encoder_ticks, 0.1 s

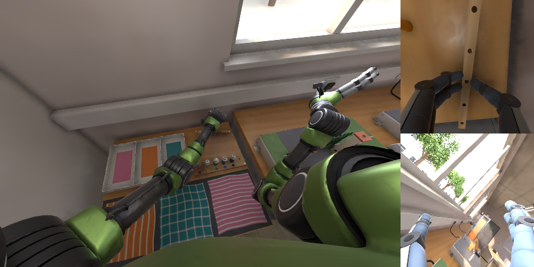R joints 48 13 136 15 -71 30, 463 -636 487, 49 -79 36, -68 -10 72, 126, tips 0 -75 146, 12 74 147, -12 74 147. L joints -40 41 52 -22 -59 -144, 625 -195 39, 0 0 -100, 98 -18 0, 11, tips 0 13 144, 12 -15 145, -12 -15 145. Torso joints 599. Base. Head -10 55. Camera 105 -15 791, 56 -10 -82, -17 -98 0
2591,2201,3599,2215,1236,2384,126,0,-75,146,12,74,147,-12,74,147,1589,2518,2641,1794,1376,408,11,0,13,144,12,-15,145,-12,-15,145,599,0,0,2048,1934,2674

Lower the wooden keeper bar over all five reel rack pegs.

2591,2201,3599,2215,1236,2384,126,0,-75,146,12,74,147,-12,74,147,1589,2518,2644,1795,1371,405,0,0,6,141,12,-8,143,-12,-9,143,599,0,0,2048,1935,2674
